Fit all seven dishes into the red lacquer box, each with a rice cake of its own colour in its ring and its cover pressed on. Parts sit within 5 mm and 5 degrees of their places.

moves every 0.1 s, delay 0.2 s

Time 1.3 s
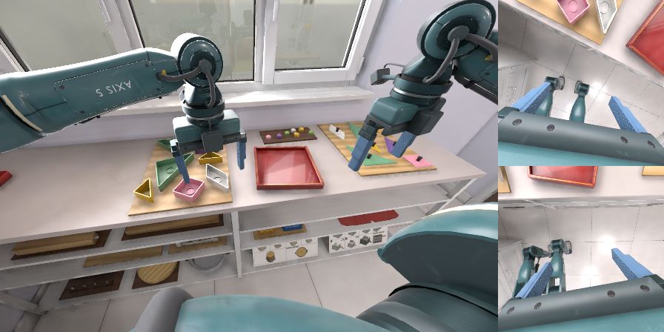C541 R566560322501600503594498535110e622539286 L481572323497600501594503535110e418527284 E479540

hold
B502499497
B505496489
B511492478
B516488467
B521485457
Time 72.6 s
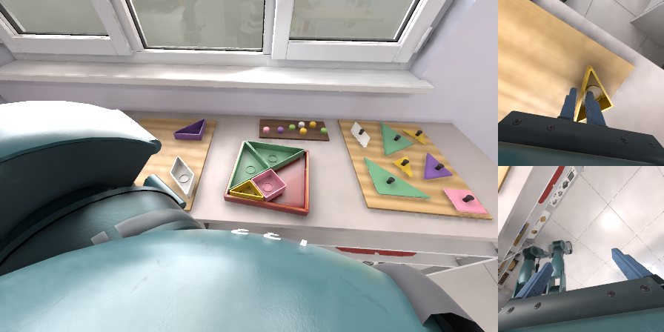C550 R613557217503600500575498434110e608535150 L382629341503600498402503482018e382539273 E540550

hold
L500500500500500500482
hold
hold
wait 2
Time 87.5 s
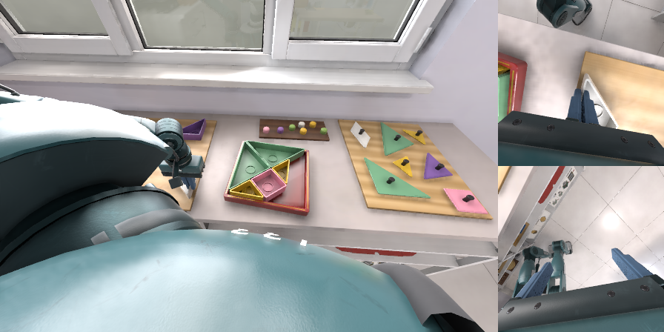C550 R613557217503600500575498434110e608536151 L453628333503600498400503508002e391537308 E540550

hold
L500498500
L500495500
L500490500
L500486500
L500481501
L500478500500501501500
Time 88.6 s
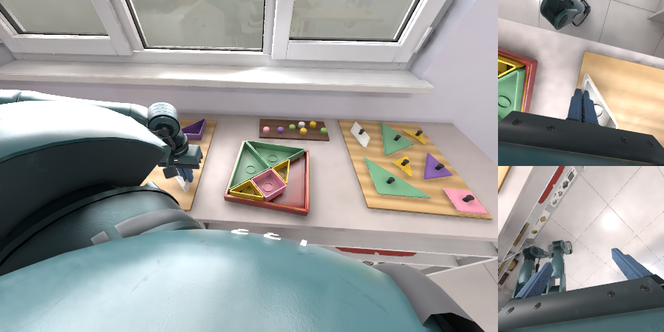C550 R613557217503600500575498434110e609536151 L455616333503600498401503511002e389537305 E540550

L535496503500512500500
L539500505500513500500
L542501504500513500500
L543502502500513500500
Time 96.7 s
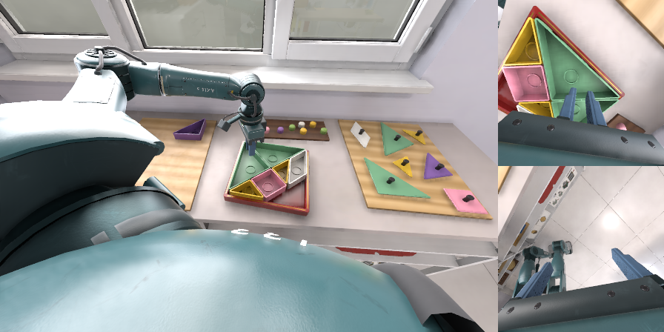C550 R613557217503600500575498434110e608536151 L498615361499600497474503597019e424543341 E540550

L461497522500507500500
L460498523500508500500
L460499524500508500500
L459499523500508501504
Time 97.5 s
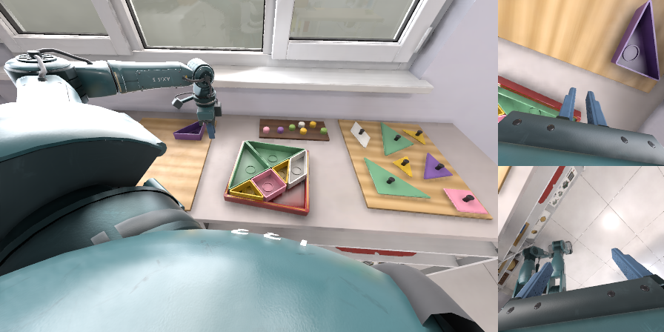C550 R613557217503600500575498434110e608536151 L463613381498600497498503600020e408541330 E540550

L470506519500505500500
L475509515501504500500
L480511511
L485512508
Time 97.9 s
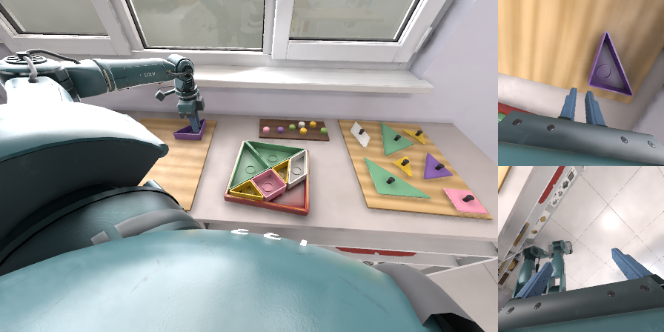C550 R613557217503600500575498434110e608536151 L448614390498600497507503600017e407541329 E540550

L489511506
L493508504
L497504501
L499502500
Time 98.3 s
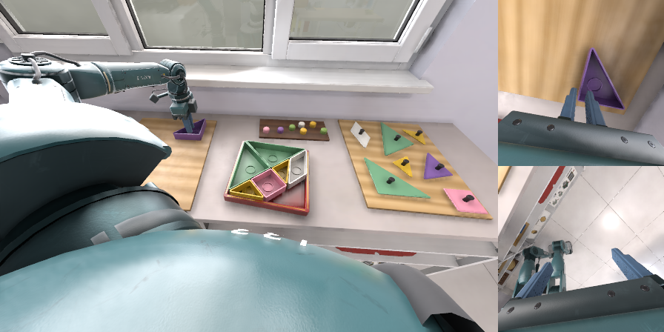C550 R613557217503600500575498434110e608536151 L442619393498600497508503600017e407542329 E540550

hold
L500500500
hold
hold
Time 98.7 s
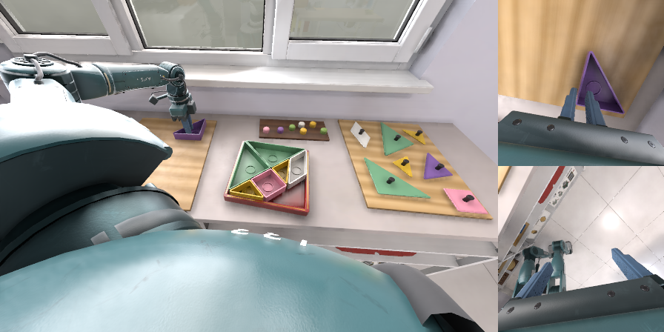C550 R613557217503600500575498434110e608536151 L441620393498600497508503600017e407542329 E540550

L500501500
L500504499
L499508498
L499511498500501500500
L499512499
L500511500
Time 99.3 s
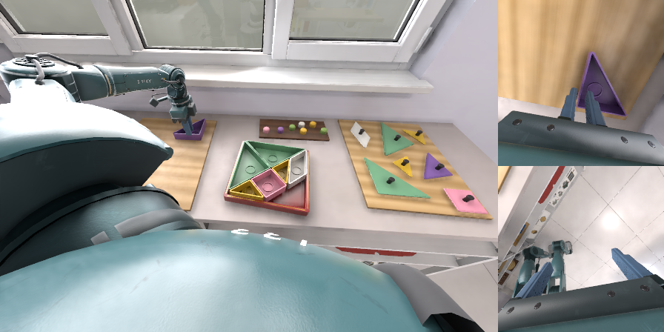C550 R613557217503600500575498434110e608536151 L441622393498600498508503600017e407542329 E540550

L500509499
L500506499
L500503499
hold
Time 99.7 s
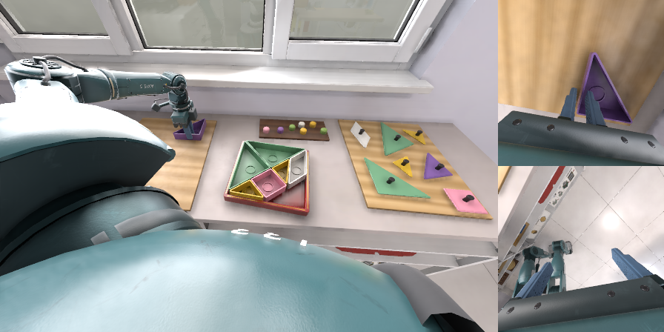C550 R613557217503600500575498434110e608536151 L441627393498600497509503600017e408543330 E540550

hold
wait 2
L500500500500500500483
hold
hold
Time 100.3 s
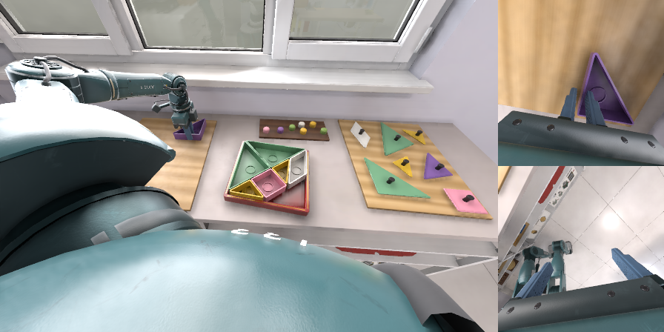C550 R613557217503600500575498434110e608536151 L441627392498600497509503600013e408543330 E540550

hold
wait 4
L500498500
L500495500
L499489500
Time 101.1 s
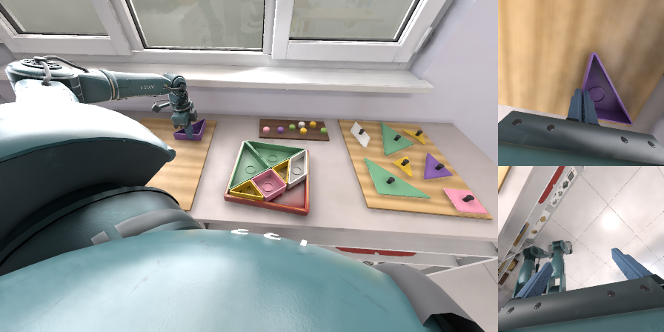C550 R613557217503600500575498434110e608536151 L441627392498600497509503600002e408543330 E540550

L499485500
L501481500
L504479499
L506479496
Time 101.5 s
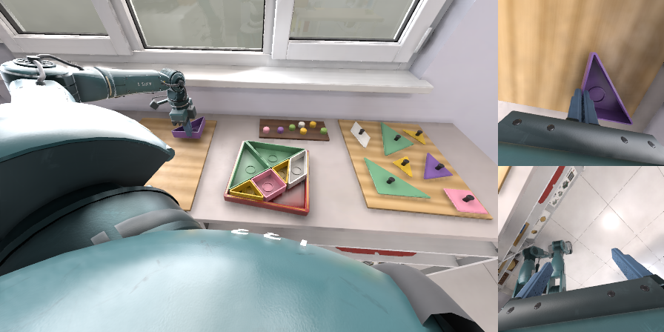C550 R613557217503600500575498434110e608536151 L441622392498600497509503600002e407542329 E540550

L509482493
L516486488500501500500
L521491483
L525496478499501500500
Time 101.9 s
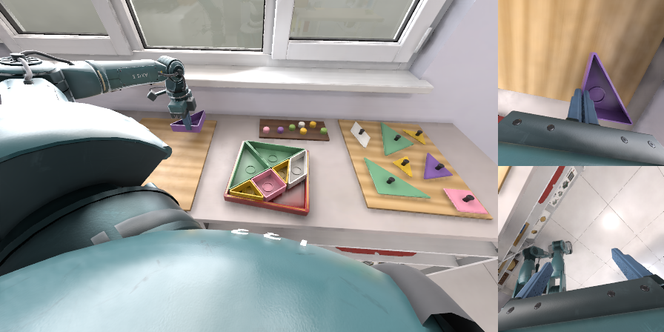C550 R613557217503600500575498434110e608536151 L444614390498600498509503600002e405541327 E540550

L529499474499501500500
L531500473500502500500
L531499475
L530498475500501500500
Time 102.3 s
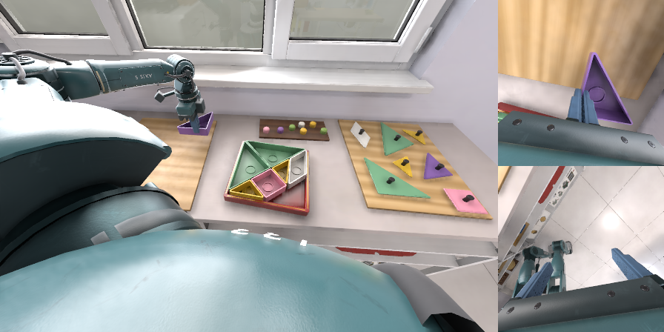C550 R613557217503600500575498434110e608536151 L456612380498600497511503599002e405541326 E540550

L530498474500502500500
L531499474
L533500474499501500500
L532500473499501500500
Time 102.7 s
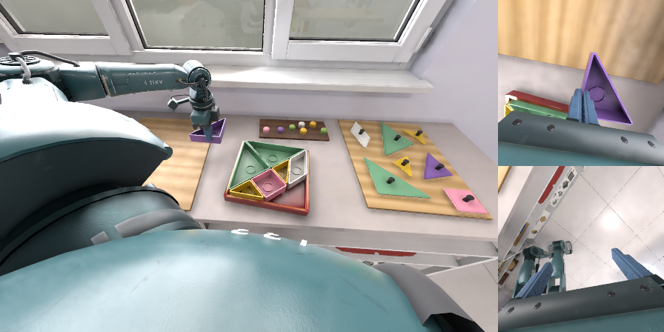C550 R613557217503600500575498434110e608536151 L469611369497600498513502599002e407542329 E540550

L532499472500502499500e514500512
L532499472
L532499473500502500500
L531501474
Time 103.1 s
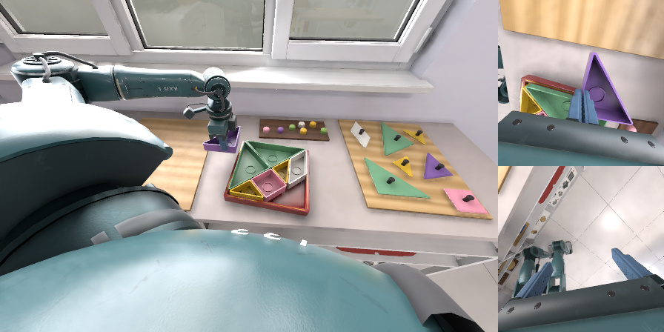C550 R613557217503600500575498434110e608536150 L482612358498600497515503599002e411542332 E540550

L531501475500501500500
L532501474500501499500
L532501473500502499500
L531500473500502500500
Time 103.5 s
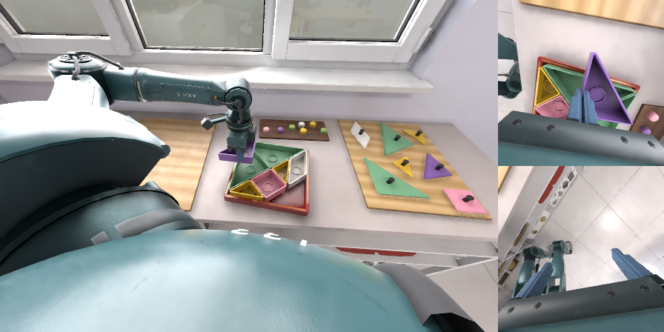C550 R613557217503600500575498434110e608535150 L498612345497600498517503599002e424545340 E540550

L531498474e534502513
L531499475500501500500
L531501476500502500500
L530501475
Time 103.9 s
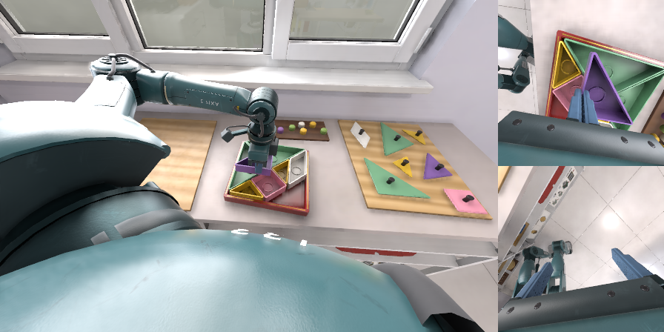C550 R613557217503600500575498434110e609536151 L512611333497600498519503598002e439547346 E540550

L530500475500501499500
L527502477500501499500
L523504481
L518505484500501500500
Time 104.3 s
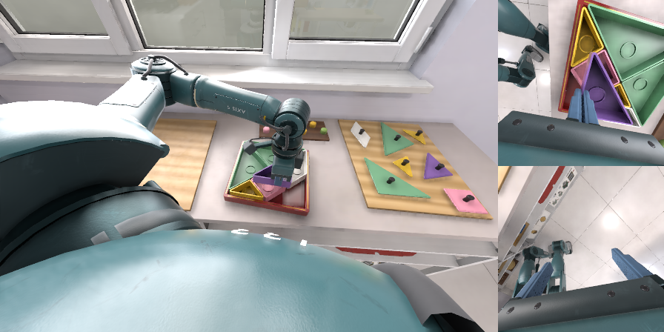C550 R613557217503600500575498434110e609536151 L523612323497600498521503598002e452549348 E540550

L514506487
L509507491
L506507495
L504505497
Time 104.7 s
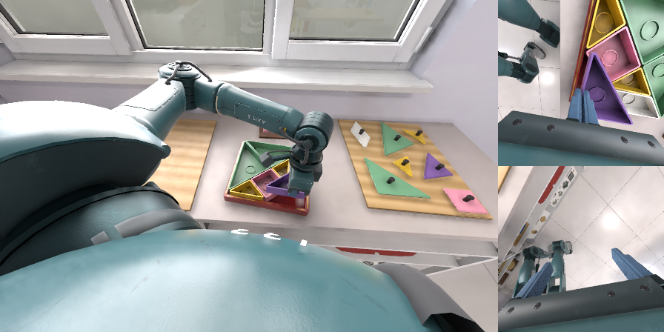C550 R613557217503600500575498434110e608536151 L532615316497600498522503597002e464552348 E540550

L502503498
hold
hold
L501500500
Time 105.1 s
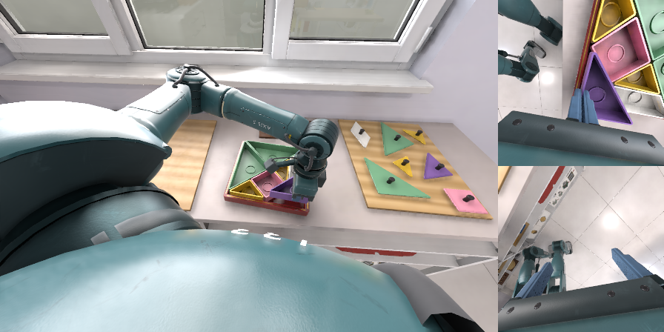C550 R613557217503600500575498434110e608536151 L534617314497600498522503597002e465553347 E540550

hold
L500500500
hold
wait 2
L500501500
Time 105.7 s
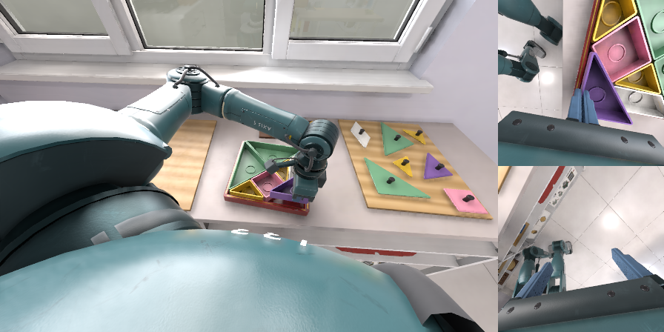C550 R613557217503600500575498434110e608536151 L534617314498600498522503597002e466553347 E540550

L500503500e501498500
L500505500
L500506500
L499507499
L499506499
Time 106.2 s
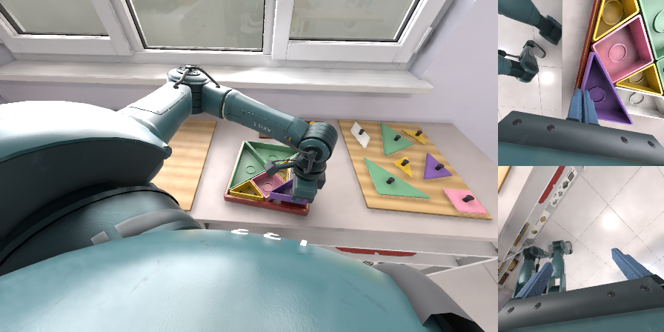C550 R613557217503600500575498434110e608535150 L534619314498600498522503597002e466553347 E540550

L500504500
L501503500
L501501500
hold
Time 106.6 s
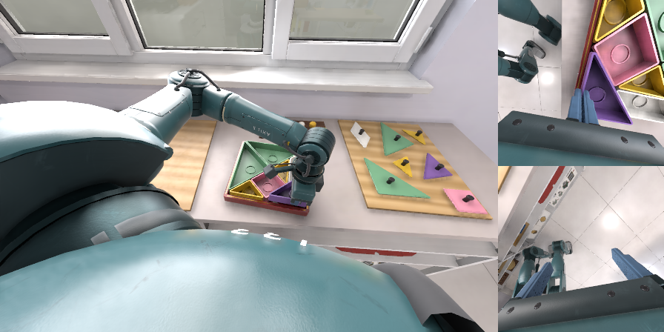C550 R613557217503600500575498434110e608535150 L534621314497600498522503597002e466555347 E540550

hold
L500500501
hold
L500501501
L500503500
L500504500
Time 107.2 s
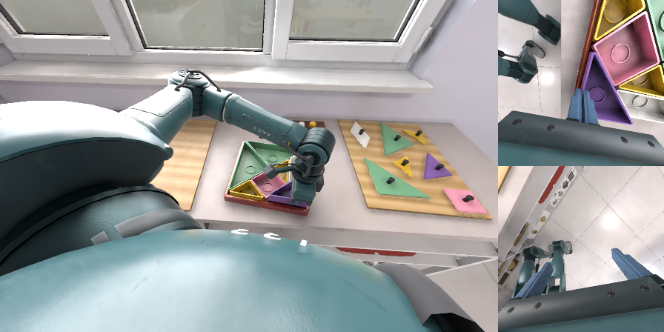C550 R613557217503600500575498434110e608535150 L534621314498600498522503597002e466555347 E540550

L500504500
L500505500
L500505500
L500505500
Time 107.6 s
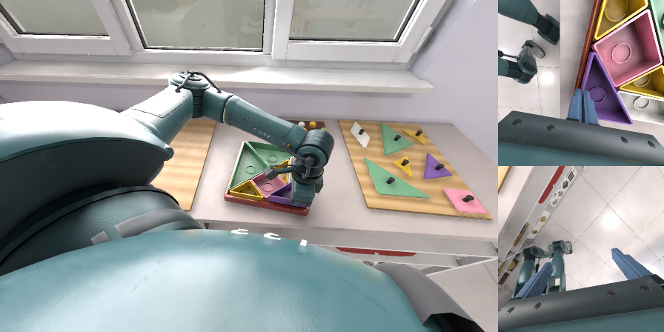C550 R613557217503600500575498434110e608535150 L534623315498600498522503597002e466556347 E540550

L501505501
L500505501
L500505500
L500505500
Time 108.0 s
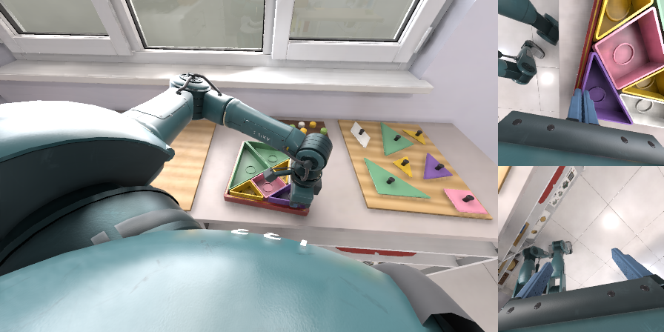C550 R613557217503600500575498434110e608535150 L534625315497600498522503597002e466557347 E540550

L501503500
hold
hold
hold
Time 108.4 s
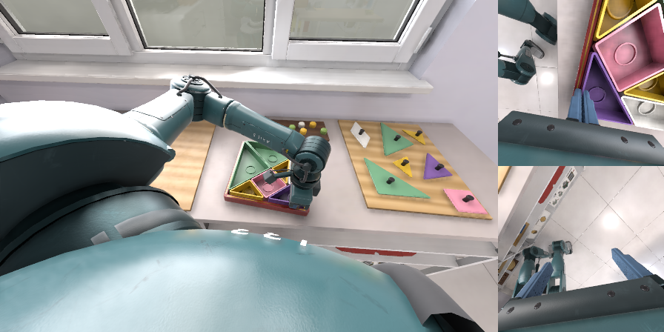C550 R613557217503600500575498434110e608535150 L534627315497600498522503598002e466558347 E540550

L501501499
hold
L501501498
hold
hold
L501501498499501500514
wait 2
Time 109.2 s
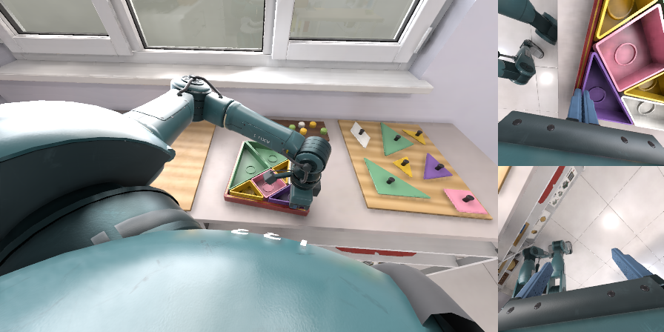C550 R613557217503600500575498434110e608535150 L534627315497600498522502598002e466558346 E540550

hold
hold
hold
hold
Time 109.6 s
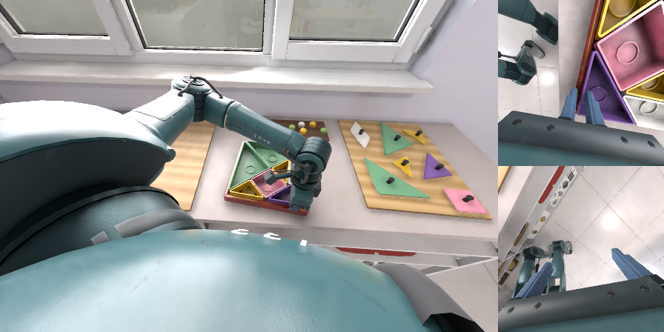C550 R613557217503600500575498434110e608535150 L534627314497600497523503597016e466558346 E540550

hold
L500498500
L500495500
L500490500
L500485501500501500506
L500479503500502500500
L499474506500504500513
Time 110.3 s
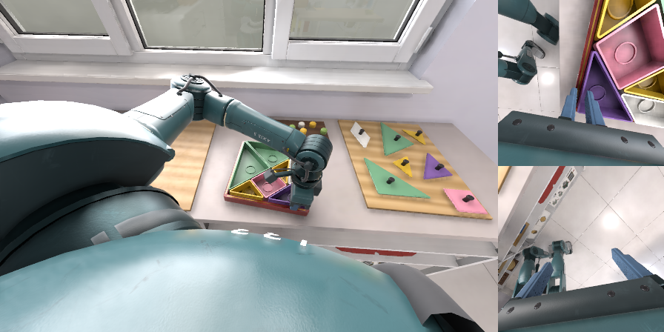C550 R613557217503600500575498434110e608535150 L534625314497600497523503597016e466557347 E540550

L499473509500506500500
L498474512500508500508
L498477512500508500500
L498481510500507500503
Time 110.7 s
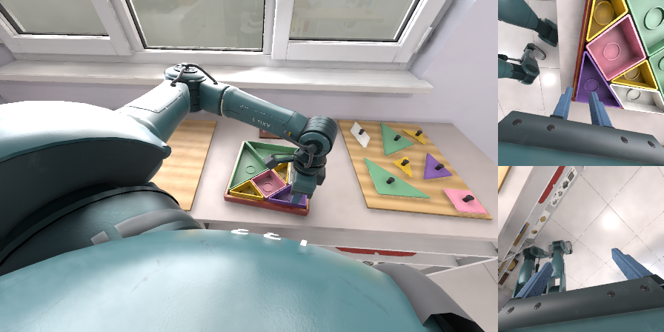C550 R613557217503600500575498434110e608535150 L534613317498600498530503595036e463550348 E540550

L499487507500505500500
L500493505
L501497502500501501500
hold
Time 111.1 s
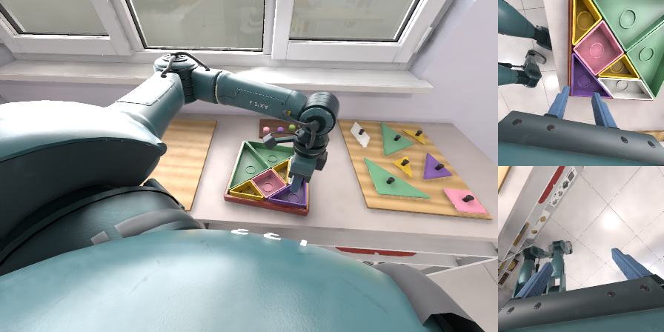C550 R613557217503600500575498434110e608535150 L533606321498600498539503592042e462547349 E540550

L500500500
hold
hold
hold
B500499500
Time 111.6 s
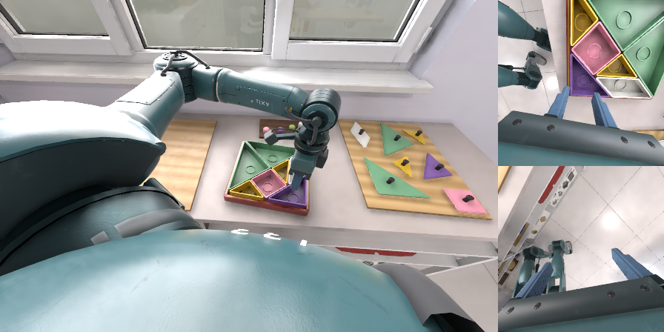C550 R613557217503600500575498434110e608535150 L533605321497600498539503592042e462547349 E540550

B502496500
B506492500
B509488500
B511485500
B514481500
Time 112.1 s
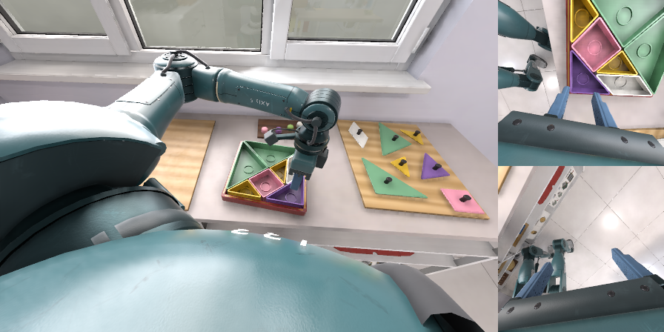C550 R613557217503600500575498434110e608535150 L533605321497600498539503592042e462547349 E540550

B517477500
B519473500
B521470500
B523468500
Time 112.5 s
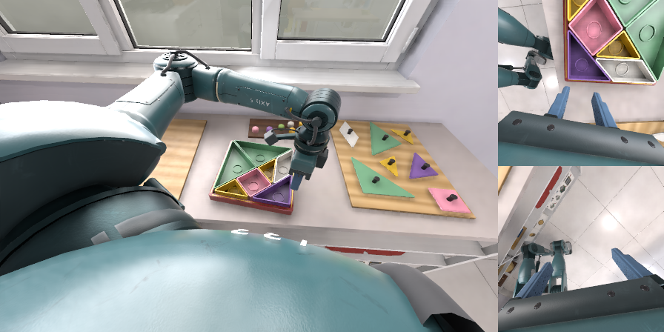C550 R613557217503600500575498434110e608535150 L533605321497600498539503592042e462547348 E540550

B524467500
B526465500
B526464501
B527463501
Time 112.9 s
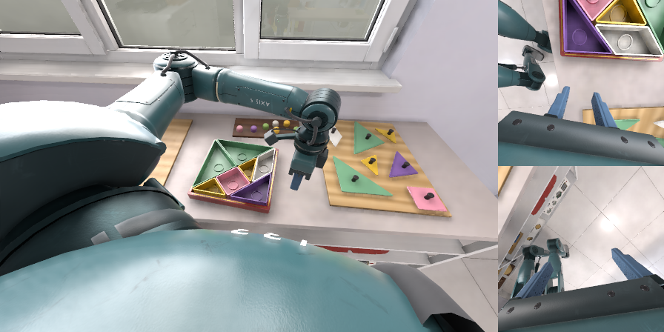C550 R613557217503600500575498434110e606535150 L533605321497600498539503592042e460547349 E540550

B527462500
B527462500
B527463500
B526464500
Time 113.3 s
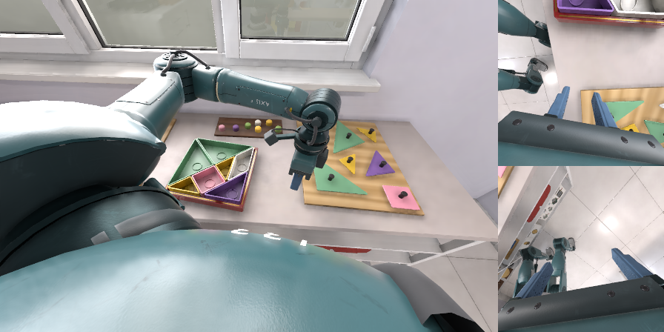C550 R613557217503600500575498434110e608535150 L533605321497600498539503592042e462547349 E540550

B525466500
B523468500
B522470500
B520472500
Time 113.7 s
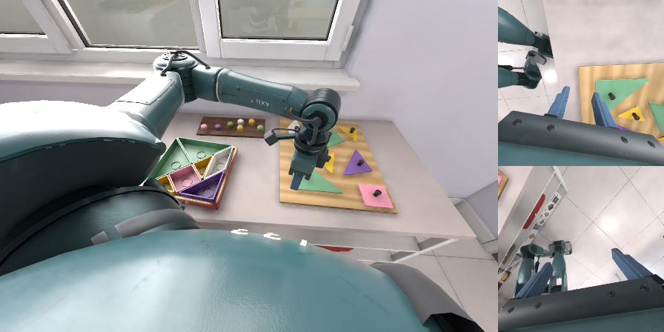C550 R613557217503600500575498434110e608535150 L533605321497600498539503592042e462547349 E540550

B518475500
B515478500
B513482500
B510486500
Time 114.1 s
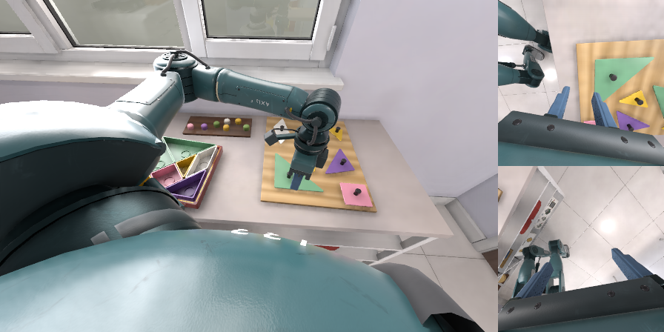C550 R613558217503600500575498434110e608535150 L533605321497600498539503592042e462547349 E540550

B507490500
B504494500
hold
hold
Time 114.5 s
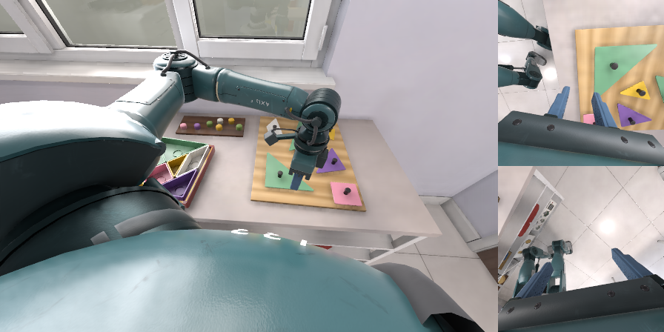C550 R613557217503600500575498434110e608535150 L533605321497600498539503592042e462547349 E540550

hold
L498501503500501500500
L496501507500503500500
L491502514500507501500
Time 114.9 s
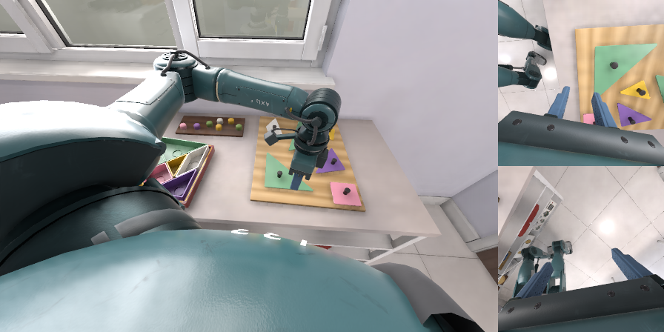C550 R613557217503600500575498434110e608535150 L533605322497600498539503592042e461547349 E540550

L487502522501510501500
L484502530501512501500
L482502536501514502500
L481504539501516502500
